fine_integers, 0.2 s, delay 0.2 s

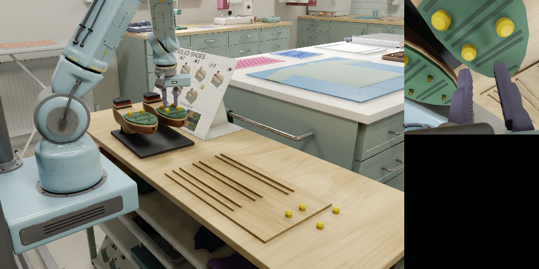R 430 152 913, 0 0 -100, 87 -49 0, 22. Base. Camera -160 -842 1258, 55 75 -37, 80 -59 -1
42966,15213,91332,27124,15839,20,2194,0,0,0

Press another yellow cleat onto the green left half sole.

44317,6184,91224,27131,15839,-31,2194,-1,10,1
